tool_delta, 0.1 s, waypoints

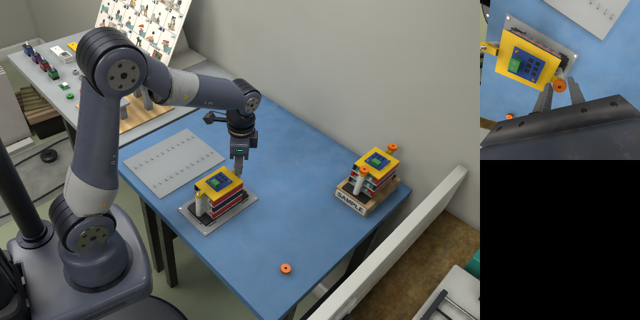R 29 771 773, 0 100 0, 4 0 100, 32. Base. Camera 878, 3 70 72, 100 -4 0

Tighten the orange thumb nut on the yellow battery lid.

R500500500500500454468 B500500500
